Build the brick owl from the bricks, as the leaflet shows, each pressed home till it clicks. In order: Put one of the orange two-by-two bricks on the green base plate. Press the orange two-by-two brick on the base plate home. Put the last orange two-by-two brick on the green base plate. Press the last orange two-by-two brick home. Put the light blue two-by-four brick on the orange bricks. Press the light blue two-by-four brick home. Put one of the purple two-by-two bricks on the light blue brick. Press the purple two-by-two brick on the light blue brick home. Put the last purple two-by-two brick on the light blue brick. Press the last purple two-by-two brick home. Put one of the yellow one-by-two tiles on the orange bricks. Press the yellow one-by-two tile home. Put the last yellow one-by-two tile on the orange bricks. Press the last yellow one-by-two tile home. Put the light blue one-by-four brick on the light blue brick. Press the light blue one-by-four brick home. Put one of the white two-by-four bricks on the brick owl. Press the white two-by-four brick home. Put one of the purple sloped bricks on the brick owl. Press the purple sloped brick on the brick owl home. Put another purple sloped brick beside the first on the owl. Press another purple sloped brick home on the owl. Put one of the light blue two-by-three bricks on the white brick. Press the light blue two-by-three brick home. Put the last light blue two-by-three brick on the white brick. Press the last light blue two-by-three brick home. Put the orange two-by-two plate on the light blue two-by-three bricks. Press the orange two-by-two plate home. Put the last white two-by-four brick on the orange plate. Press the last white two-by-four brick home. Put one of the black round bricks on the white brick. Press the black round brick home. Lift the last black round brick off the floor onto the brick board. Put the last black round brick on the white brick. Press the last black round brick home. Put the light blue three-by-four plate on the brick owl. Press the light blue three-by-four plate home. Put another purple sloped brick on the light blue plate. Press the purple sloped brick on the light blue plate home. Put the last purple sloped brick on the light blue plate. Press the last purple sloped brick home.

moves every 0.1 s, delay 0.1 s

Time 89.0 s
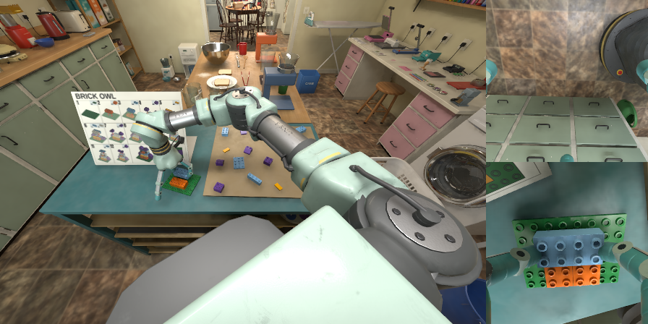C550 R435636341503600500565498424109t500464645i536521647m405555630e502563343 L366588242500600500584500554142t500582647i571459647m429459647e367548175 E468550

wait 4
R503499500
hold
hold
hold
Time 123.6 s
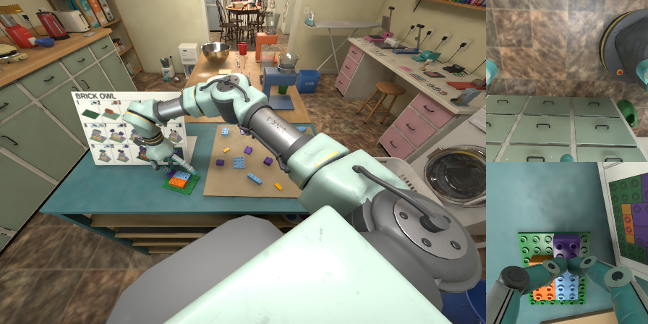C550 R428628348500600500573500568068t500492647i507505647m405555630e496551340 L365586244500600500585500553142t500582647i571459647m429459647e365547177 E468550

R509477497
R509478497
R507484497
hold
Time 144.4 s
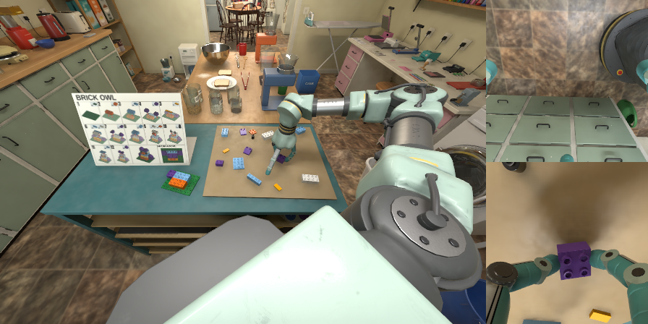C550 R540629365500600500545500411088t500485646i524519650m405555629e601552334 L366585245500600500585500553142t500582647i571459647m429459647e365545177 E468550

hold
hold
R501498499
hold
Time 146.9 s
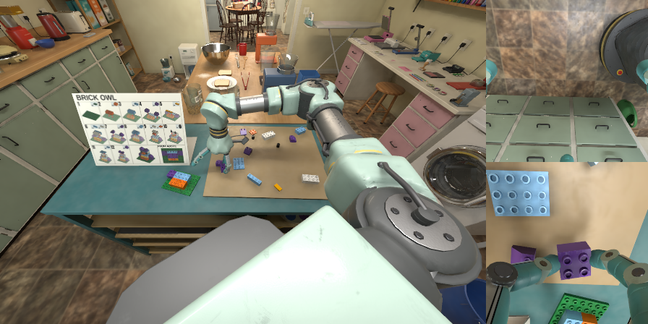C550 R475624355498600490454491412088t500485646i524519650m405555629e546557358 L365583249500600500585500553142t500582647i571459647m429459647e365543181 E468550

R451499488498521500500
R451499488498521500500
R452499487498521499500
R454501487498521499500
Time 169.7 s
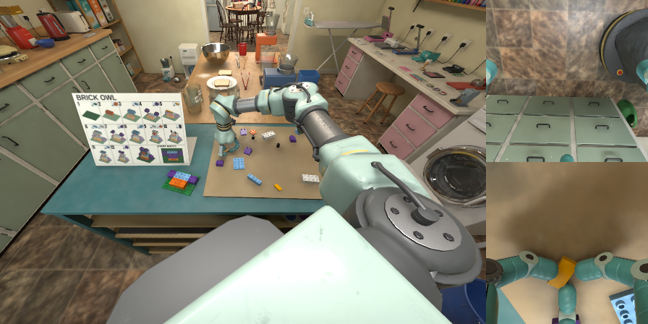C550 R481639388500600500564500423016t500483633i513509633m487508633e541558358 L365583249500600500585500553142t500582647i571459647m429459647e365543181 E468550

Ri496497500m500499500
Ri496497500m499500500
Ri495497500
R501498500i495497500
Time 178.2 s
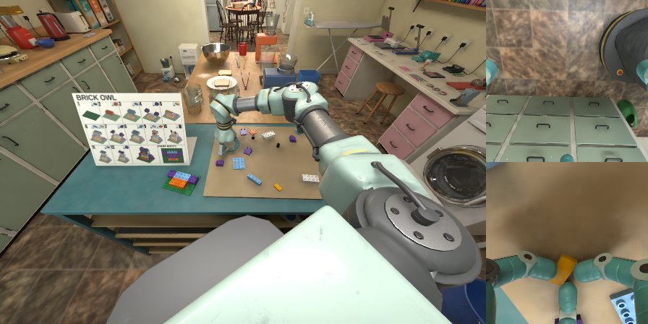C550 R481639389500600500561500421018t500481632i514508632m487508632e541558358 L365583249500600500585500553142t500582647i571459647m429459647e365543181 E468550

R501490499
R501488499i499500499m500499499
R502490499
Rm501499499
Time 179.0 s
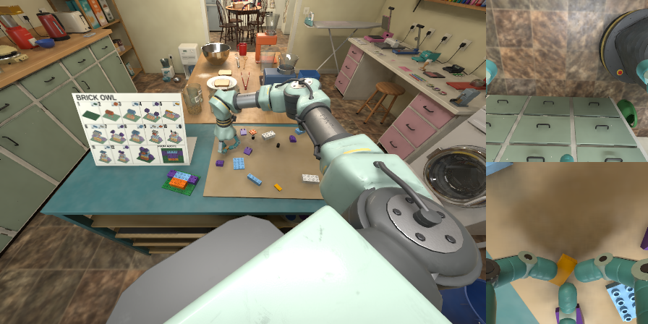C550 R481635388500600500561500421017t500481632i513508631m488508631e541555358 L365583249500600500585500553142t500582647i571459647m429459647e365543181 E468550

Rm501498499
Rt500502499m500498500
Ri500499500m499499500
R501495500i501500501m499499501
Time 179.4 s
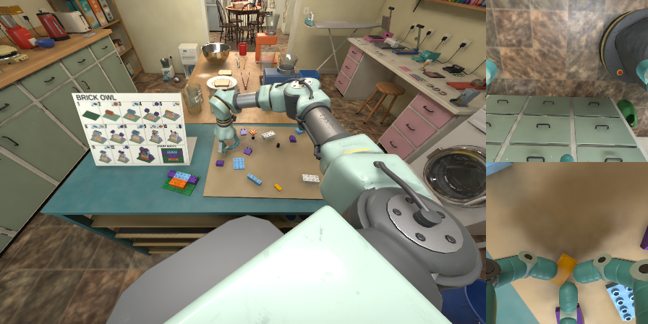C550 R481635388500600500561500421016t500481633i512508631m488508631e542555358 L365583249500600500585500553142t500582647i571459647m429459647e365543181 E468550

R501488500t500501500
R500478498500501500500m499499501
R497470495500502500500i501500500
R489471488501506500500
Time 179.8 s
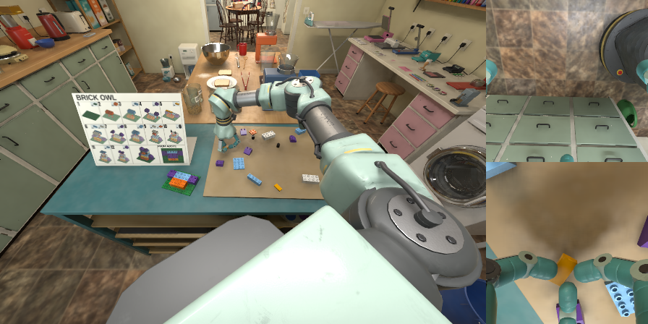C550 R481631388500600500560500420017t500481633i513509632m487508632e542552358 L365583249500600500585500553142t500582647i571459647m429459647e365543181 E468550

R478479477501512500500i501500500
R468488468501518500500
R462494462501521500500
R459497460501522500500
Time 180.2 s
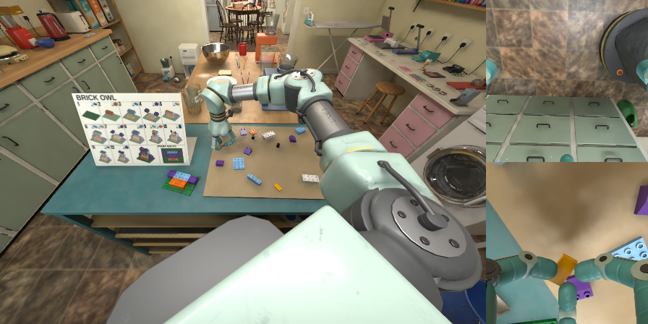C550 R473625382500600501550501413018t500481633i514509632m487508633e537550358 L365583249500600500585500553142t500582647i571459647m429459647e365543181 E468550

R459498459501523500500
R459499459501523501500
R459499459501523501500
R458499459501523501500
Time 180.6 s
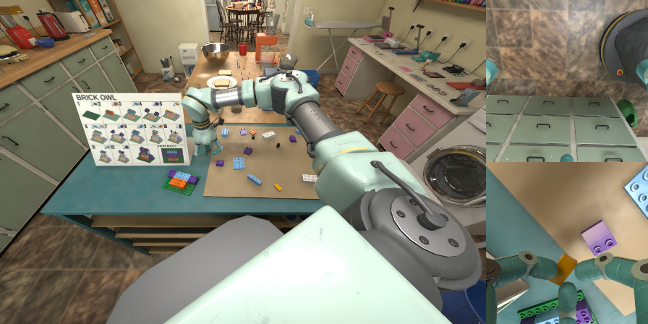C550 R460625369501600502527502404018t500481633i514509632m487508633e527551357 L365583249500600500585500553142t500582647i571459647m429459647e365543181 E468550

R458498458501523500500
R458498458501523500500
R458498457501523500500
R458499458501523501500
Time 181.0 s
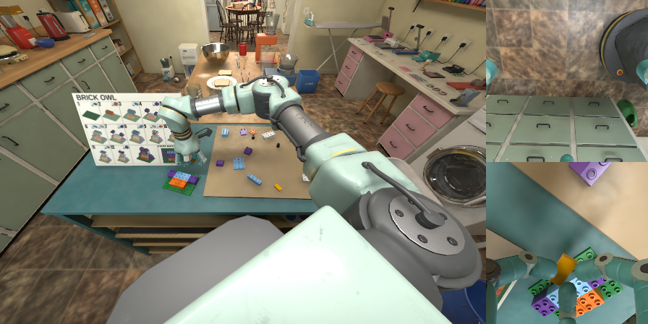C550 R447625356501600503502503400018t500481633i514509632m487508633e514553353 L365583249500600500585500553142t500582647i571459647m429459647e365543181 E468550

R459499458501523501500
R463503463501521501500
R470510469501517501500
R480517479501512500500
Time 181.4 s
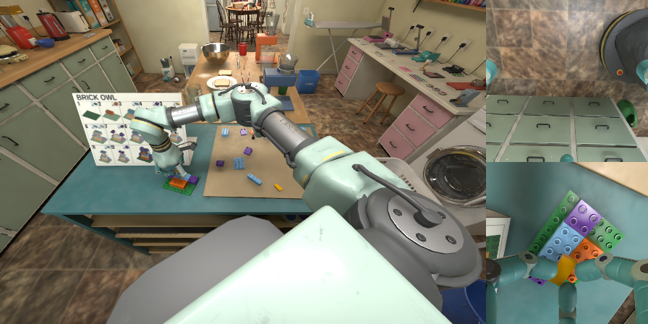C550 R435627340502600504478504403018t500481633i514509632m487508633e503557343 L366585245500600500585500553142t500582647i571459647m429459647e366545177 E468550

R489521488
R496518495
hold
hold
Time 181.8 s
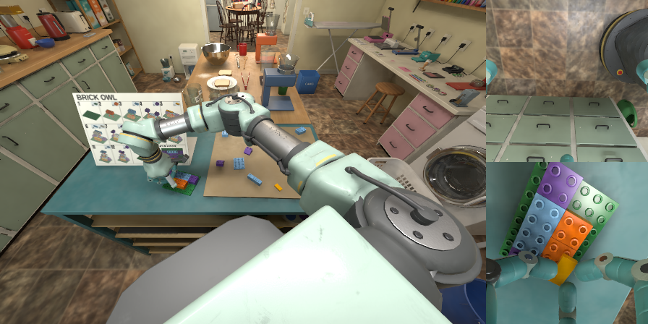C550 R431633336502600504470505405018t500481633i514509632m487508633e499562341 L366585245500600500585500553142t500582647i571459647m429459647e366545177 E468550

hold
hold
hold
R502499500500499501500
R502500500499499501500
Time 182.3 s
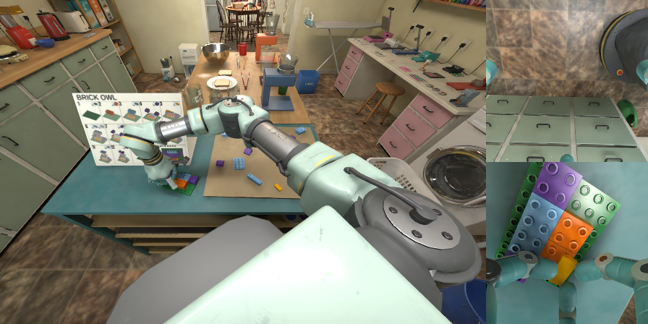C550 R431634336502600505470505405018t500481633i514509632m487508633e499562341 L366585245500600500585500553142t500582647i571459647m429459647e366545177 E468550

R503501501499498502500
R503501501499498502500
R503501501499497502500
R503501500
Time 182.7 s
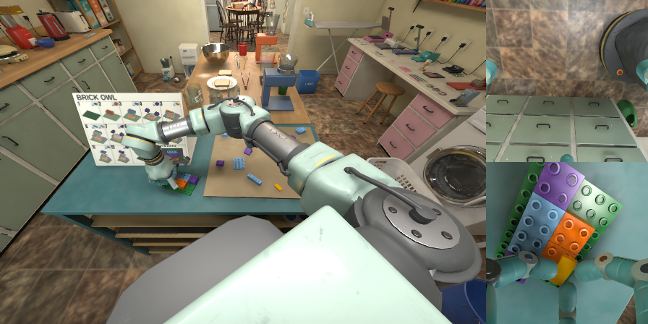C550 R431635336500600504472504404018t500481633i514509632m487508633e501563341 L366585245500600500585500553142t500582647i571459647m429459647e366545177 E468550

R502500500499498501500
hold
hold
hold
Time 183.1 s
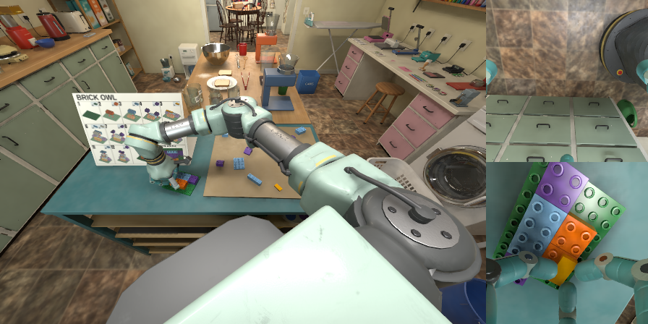C550 R431635336499600503474502403018t500481633i514509632m487508633e501563342 L366585245500600500585500553142t500582647i571459647m429459647e366545177 E468550

R501499499
R501499498499501500500
hold
R502499499
R502500499500500501500
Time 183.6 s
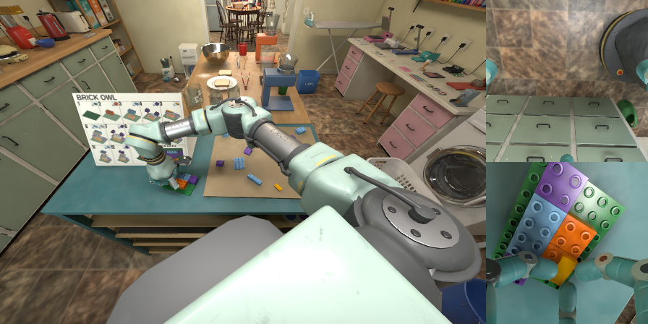C550 R431635336499600502473502404018t500481633i514509632m487508633e501564341 L366585245500600500585500553142t500582647i571459647m429459647e366545177 E468550

R502501499m499500500
hold
R502501499
hold
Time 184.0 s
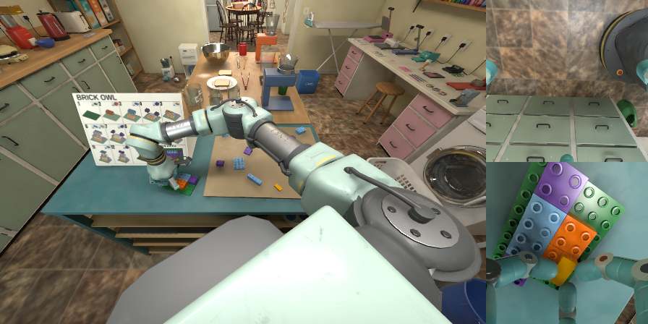C550 R431636336499600502474502404018t500481633i514509632m487508633e502564342 L366585245500600500585500553142t500582647i571459647m429459647e366545177 E468550

hold
hold
R501501500
R501502500
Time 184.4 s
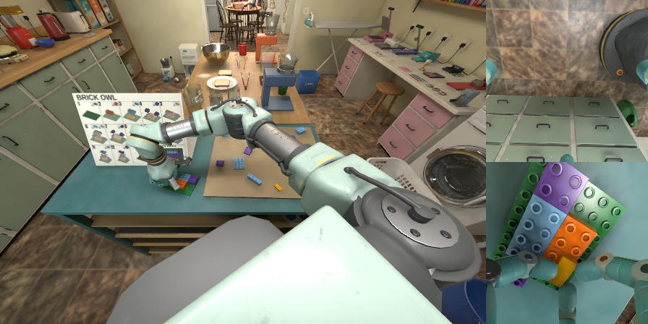C550 R431636336499600502474502404018t500481633i514509632m486508633e501564342 L366585245500600500585500553142t500582647i571459647m429459647e366545177 E468550

hold
hold
Ri500499500
Ri500498500m501498499
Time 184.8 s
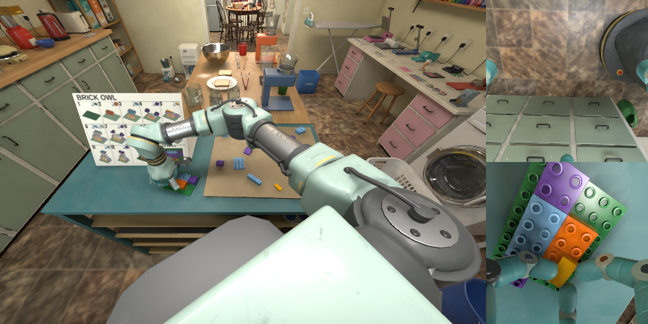C550 R431636336499600502474502404019t500481633i514509632m486509633e501564342 L366585245500600500585500553142t500582647i571459647m429459647e366545177 E468550

hold
Ri499498499
Rt500502499
hold
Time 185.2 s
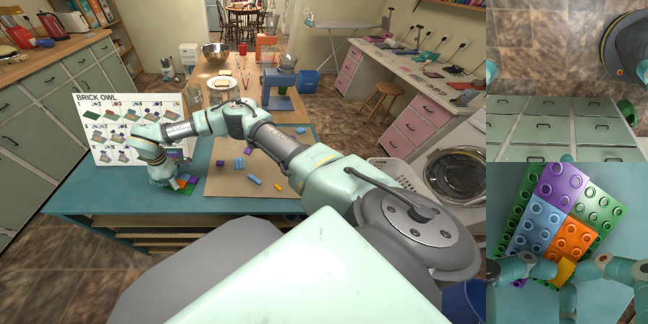C550 R431636336498600502474502404018t500481632i514509632m487509632e501564342 L366585245500600500585500553142t500582647i571459647m429459647e366545177 E468550

hold
Rt500501500i499500500m500499500
Rt500500501i500500501m500499500
Rt500498500i502501500m498501500
Rt500497500i503501500m497502500
Rt500495500i504502500m496502500
Rt500492501i507504500m493504500
Rt500492501i506503500m494503500
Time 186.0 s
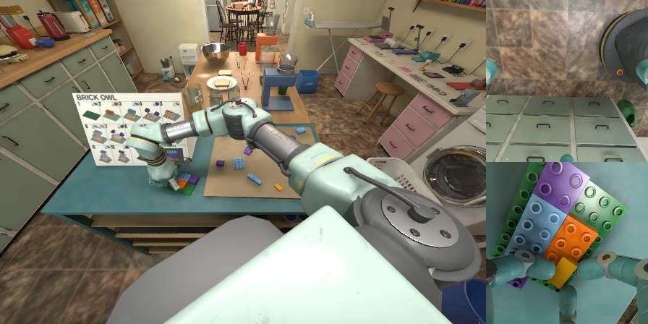C550 R431637336499600502474502404028t500477632i518511632m482511632e501565342 L366585245500600500585500553142t500582647i571459647m429459647e366545177 E468550

Rt500493502
hold
Rm499500500
hold
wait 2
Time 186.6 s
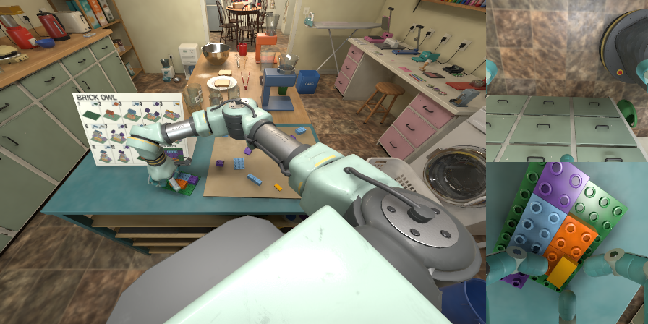C550 R431636336499600502474502404037t500472632i522513632m478513632e501565342 L366585245500600500585500553142t500582647i571459647m429459647e366545177 E468550

R502499500
Rt500499501
hold
hold
Rt500500501
Rt500500502
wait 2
Rt500500501
hold
R502498499
R502495499
R502491499
R501487499
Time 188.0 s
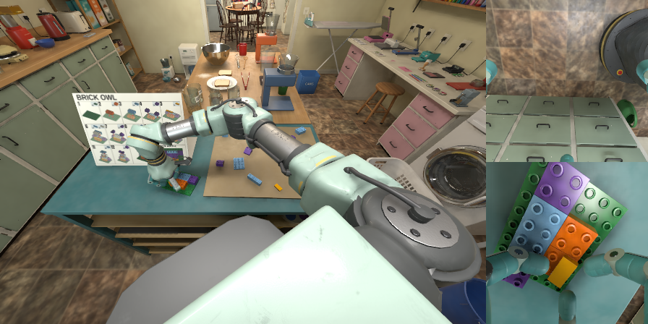C550 R431636336499600502474502404037t500472634i522513632m478513632e502564342 L366585245500600500585500553142t500582647i571459647m429459647e366545177 E468550

R501483501499501500500t500502499
R502480502498503499500
R503481504
R504483505
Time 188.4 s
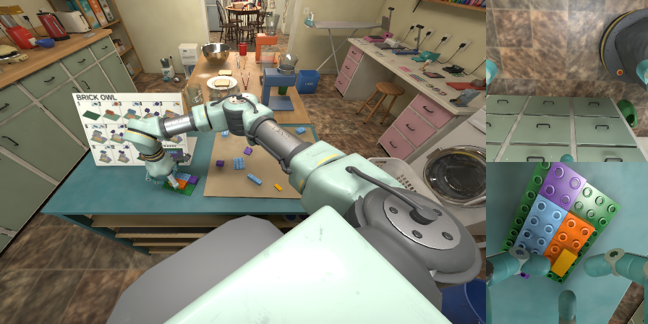C550 R431630337499600501472501404036t500474633i522513632m478513632e502561342 L366585245500600500585500553142t500582647i571459647m429459647e366545177 E468550

R503488505499501499500
hold
R502496501
hold
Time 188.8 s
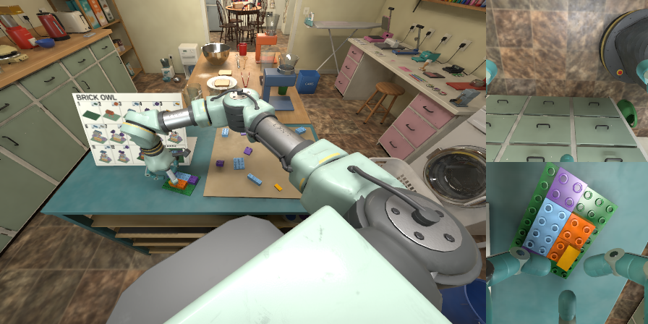C550 R432628338500600500471500404035t500474633i522513632m478513632e502559343 L366585245500600500585500553142t500582647i571459647m429459647e366545177 E468550

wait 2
Rt500498501i502501502m498501502
Rt500486510i512507511m487507511
Rt500469515i530517516m470517516
Rt500458512i539522512m461522512
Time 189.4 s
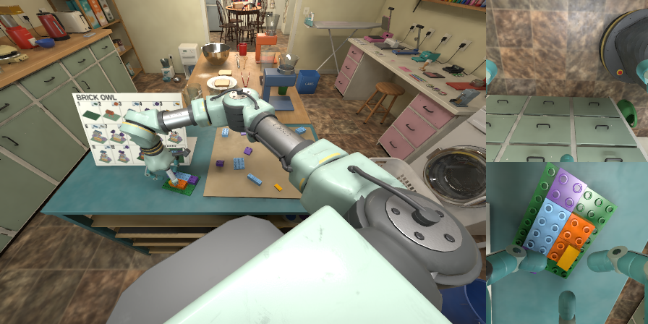C550 R432628338500600500471500404067t500459644i536521644m464521644e502559343 L366585245500600500585500553142t500582647i571459647m429459647e366545177 E468550

Rt500463504i534520503m466520503
Rt500476499i521512498m479512498
Rt500488498
hold
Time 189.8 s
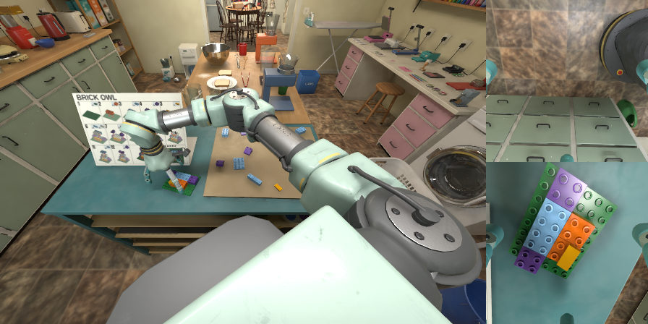C550 R432628338500600500471500404142t500420648i570541647m430541647e502559343 L366585245500600500585500553142t500582647i571459647m429459647e366545177 E468550

Rt500498499
R502499500t500505499i496497499m504498499
R502500501
R503501501t500505500m503498500
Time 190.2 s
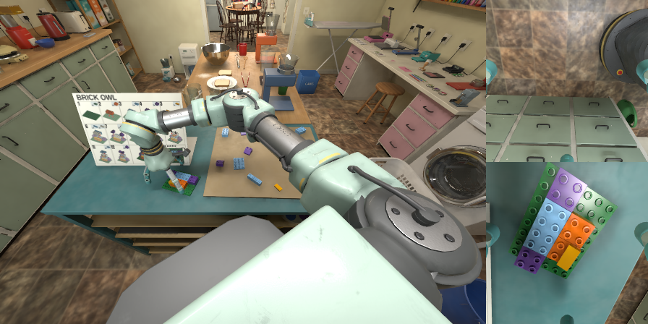C550 R432628338500600500471500404138t500423647i567538647m433539647e502559343 L366585245500600500585500553142t500582647i571459647m429459647e366545177 E468550

Rt500504500i496498500m504498500
Ri495498500m504497500
Rt500502500i495498500m504498500
Rt500502500i496498500m504498500
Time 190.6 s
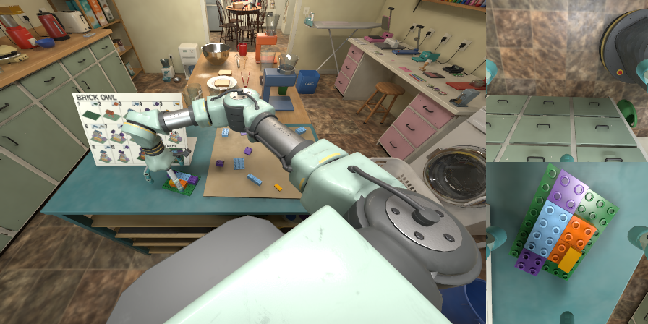C550 R432628338500600500471500404128t500427647i561536647m438536647e502559343 L366585245500600500585500553142t500582647i571459647m429459647e366545177 E468550

Rt500503500i496498500m504498500
Rt500503500i496497500m504498500
Rt500503500i496497500m504498500
Rt500503500i496497500m504498500
Rt500503500i495498500m504497500
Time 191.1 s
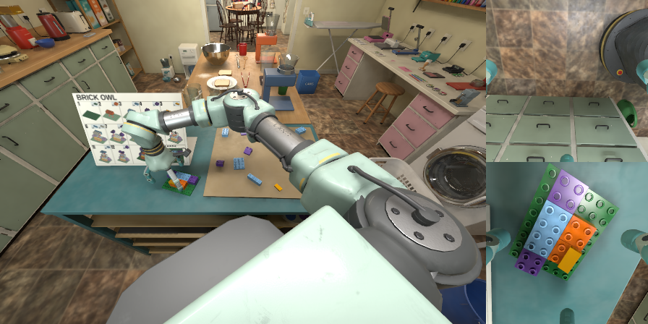C550 R432628338500600500471500404117t500432647i557532647m443533647e502559343 L366585245500600500585500553142t500582647i571459647m429459647e366545177 E468550

Rt500503500i495498500m504497500
Rt500503500i495498500m504497500
Rt500504500i496497500m504498500
Rt500504500i496497500m504498500
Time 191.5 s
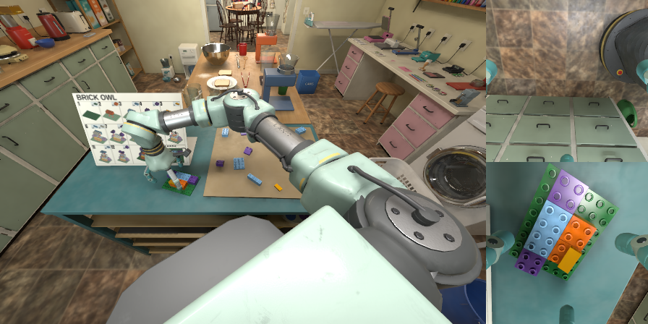C550 R432628338500600500471500404107t500436647i551530646m448530647e502559343 L366585245500600500585500553142t500582647i571459647m429459647e366545177 E468550

Rt500504500i496497500m504498500
Rt500504500i495497500m504498500
Rt500504500i495498500m504498500
Rt500504500i495498500m504497500
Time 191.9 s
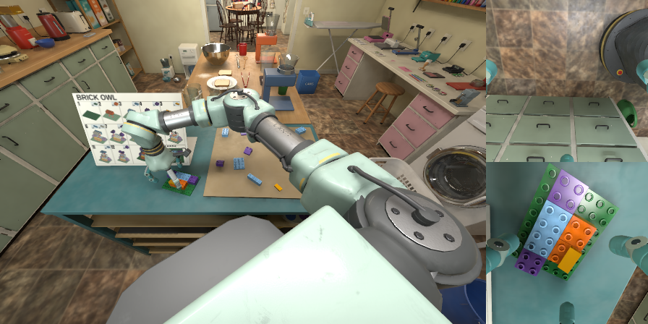C550 R432628338500600500471500404096t500441647i546526646m452528647e502559343 L366585245500600500585500553142t500582647i571459647m429459647e366545177 E468550

Rt500504500i496497500m504497500
Rt500504500i496497500m504497500
Rt500504500i496497500m504498500
Rt500504500i496498500m504498500
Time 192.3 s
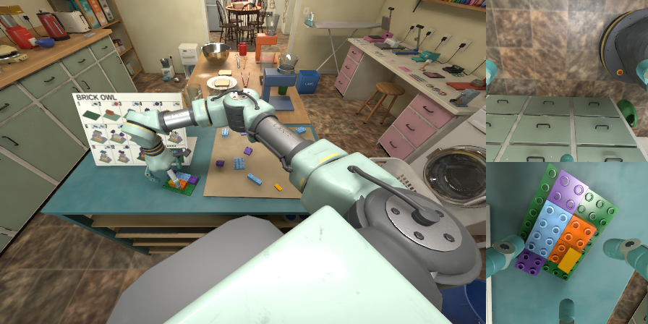C550 R432628338500600500471500404085t500446647i541523646m457525647e502559343 L366585245500600500585500553142t500582647i571459647m429459647e366545177 E468550

Rt500504500i496498500m504498500
Rt500505500i496498500m504498500
Rt500505500i496498500m504498500
Rt500505500i496498500m504498500
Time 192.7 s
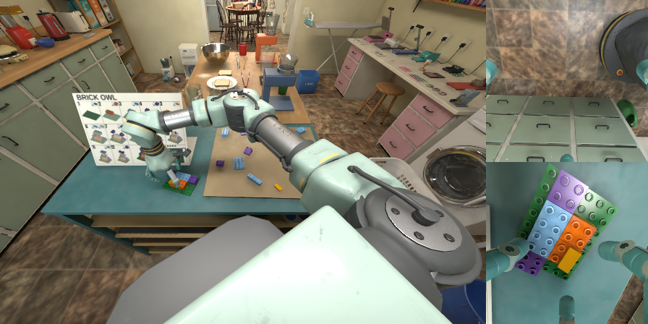C550 R432628338500600500471500404074t500451647i536521647m461522647e502559343 L366585245500600500585500553142t500582647i571459647m429459647e366545177 E468550

Rt500505500i496498500m504497500
Rt500505500i496498500m504497500
Rt500505500i496497500m505497500
Rt500505500i496497500m505498500
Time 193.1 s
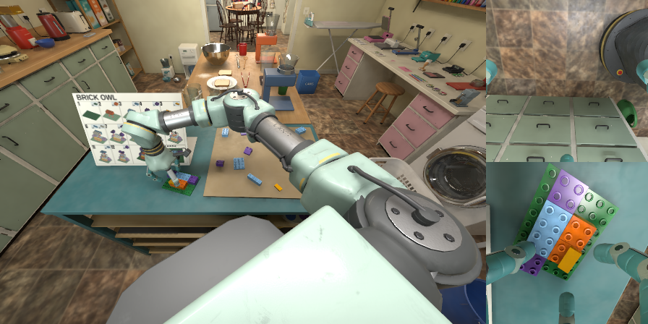C550 R432628338500600500471500404063t500458647i532519647m466519647e502559343 L366585245500600500585500553142t500582647i571459647m429459647e366545177 E468550

Rt500505500i496498500m505498500
Rt500505500i496498500m505497500
Rt500505500i496498500m505497500
Rt500505500i496498500m505497500
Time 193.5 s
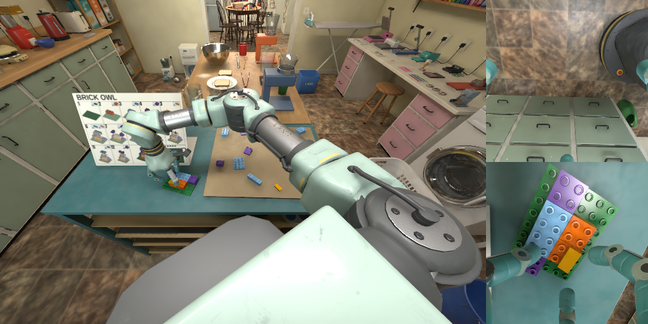C550 R432628338500600500471500404051t500464647i527516647m472516647e502559343 L366585245500600500585500553142t500582647i571459647m429459647e366545177 E468550

Rt500505500i496498500m505497500
Rt500505500i496498500m505497500
Rt500505500i496498500m505497500
Rt500505500i496497500m505497500
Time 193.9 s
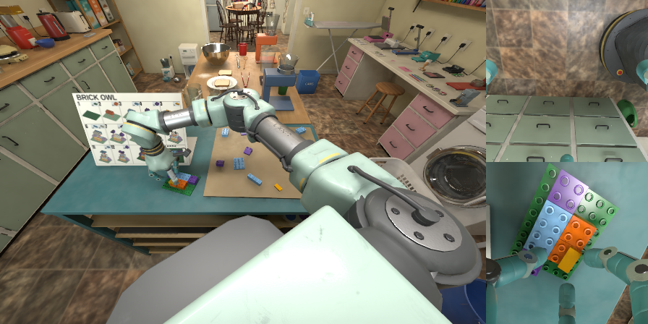C550 R432628338500600500471500404038t500470647i523513647m478513647e502559343 L366585245500600500585500553142t500582647i571459647m429459647e366545177 E468550

Rt500505500i496497500m505497500
Rt500505500i496497500m505497500
Rt500505500i496498500m505497500
Rt500505500i496498500m505497500
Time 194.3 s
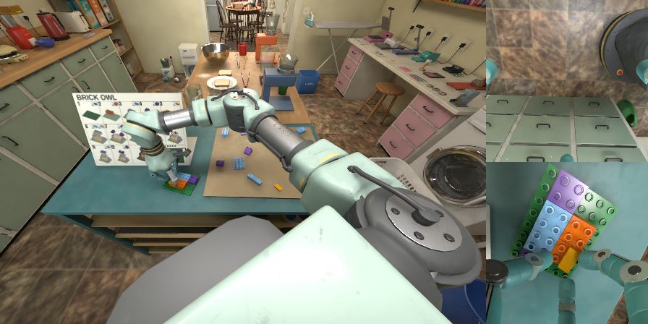C550 R432628338500600500471500404026t500477647i518510647m484510647e502559343 L366585245500600500585500553142t500582647i571459647m429459647e366545177 E468550

Rt500505500i495498500m505497500
Rt500505500i495498500m505497500
Rt500505500i495497500m505497500
Rt500505500i495497500m505497500
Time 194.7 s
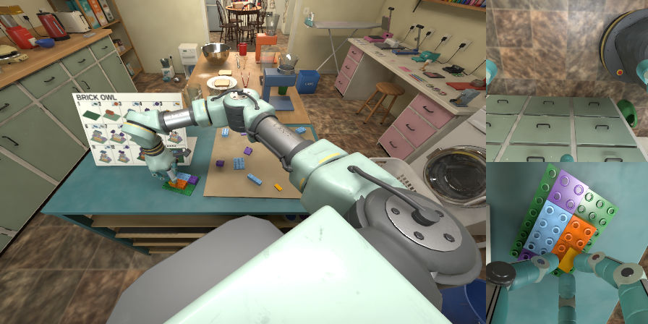C550 R432628338500600500471500404013t500483647i513508647m489506647e502559343 L366585245500600500585500553142t500582647i571459647m429459647e366545177 E468550

Rt500505500i495497500m505497500
Rt500505500i495497500m505497500
Rt500505500i495497500m504498499
Rt500505500i495497499
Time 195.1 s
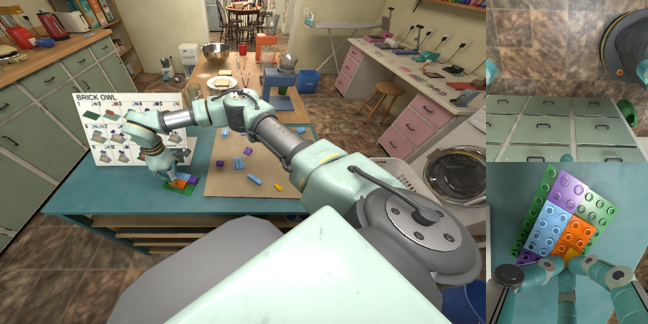C550 R432628338500600500471500404002t500489647i508504647m494503648e502559343 L366585245500600500585500553142t500582647i571459647m429459647e366545177 E468550

Rt500506500
Rt500505497i492496495m508496495
Rt500513492i482490488m518490488
Rt500521486i473484478m527484478
